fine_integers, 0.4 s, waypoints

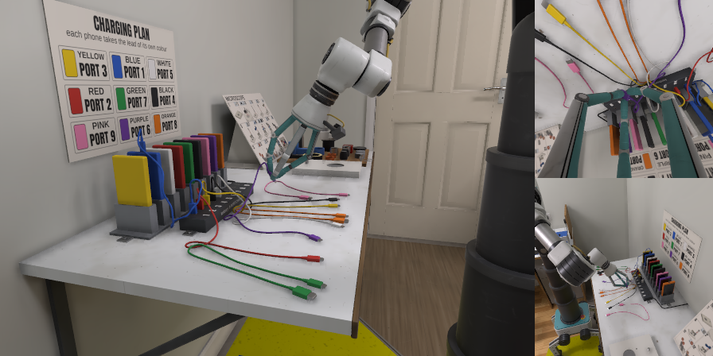R 446 -218 89, 52 -6 -85, 70 60 39, 10, tips 0 -6 200, 13 6 201, -12 8 201. Base. Camera 214 562 286, 30 -92 -25, -95 -30 -2
44587,-21795,8868,11814,23241,2564,1008,0,-617,20001,1265,644,20114,-1163,774,20095,0,0,0

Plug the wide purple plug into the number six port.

47199,-23994,7707,14167,20441,5424,0,0,-613,20004,74,533,19823,86,687,19720,-8,-1,-1
